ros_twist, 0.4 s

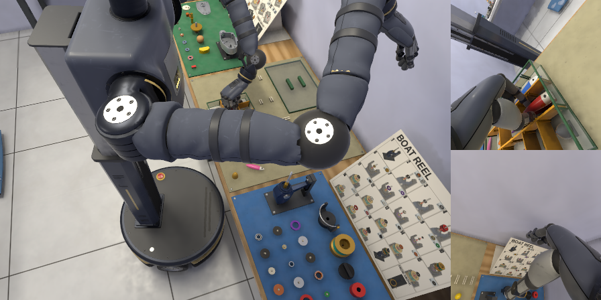R 592 -9 1282, 0 0 -100, 100 0 0, 96, tips 15 -12 123, 21 106 124, 4 106 125, -13 107 122, -28 104 102. L 281 228 800, 10 -30 -95, 94 34 -1, 2, tips 16 -34 125, 16 -58 126, 6 -45 62, -11 -43 56, -22 -42 51. Base. Camera 229 -564 1764, 2 53 -85, 100 0 3

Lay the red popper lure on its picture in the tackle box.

right_twist: {linear: {x: 0.000, y: 0.000, z: 0.000}, angular: {x: 0.00, y: 0.00, z: 0.00}}
right_gripper: {position: 0.096}
right_thumb: {thumb_x: 0.000, thumb_y: 0.000, thumb_z: 0.000}
right_index: {index_x: 0.000, index_y: 0.000, index_z: 0.000}
right_middle: {middle_x: 0.000, middle_y: 0.000, middle_z: 0.000}
right_ring: {ring_x: 0.000, ring_y: 0.000, ring_z: 0.000}
right_little: {little_x: 0.000, little_y: 0.000, little_z: 0.000}
left_twist: {linear: {x: 0.000, y: -0.001, z: 0.000}, angular: {x: 0.00, y: 0.00, z: 0.00}}
left_gripper: {position: 0.003}
left_thumb: {thumb_x: -0.004, thumb_y: 0.033, thumb_z: 0.008}
left_index: {index_x: -0.005, index_y: -0.030, index_z: 0.007}
left_middle: {middle_x: 0.000, middle_y: 0.000, middle_z: 0.000}
left_ring: {ring_x: 0.000, ring_y: 0.000, ring_z: 0.000}
left_little: {little_x: 0.000, little_y: 0.000, little_z: 0.000}
cmd_vel: {linear: {x: 0.000, y: 0.000}, angular: {z: 0.000}}
